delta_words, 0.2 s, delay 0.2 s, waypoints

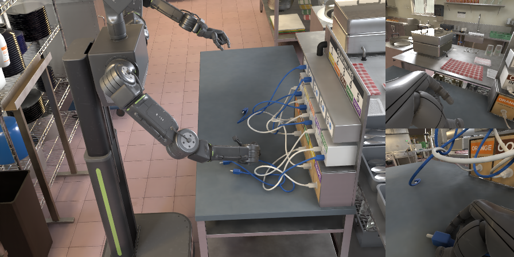R 115 1163 1548, -46 69 56, 78 0 63, 13, tips 13 21 104, 13 58 105, 5 36 62, -8 34 56, -18 33 50. L 73 846 1927, 44 71 -56, -78 -1 -62, 15, tips 13 -20 104, 13 -59 105, 5 -36 63, -8 -34 55, -18 -33 50. Base. Camera 1178, -5 55 83, 100 9 0

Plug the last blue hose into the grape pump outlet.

R close 9t500506500i500492500m500500500r500500500l500500499 L near 1 tipaway 0 open 1t501500500i500500500m500500500r500500500l500500500 B500501500
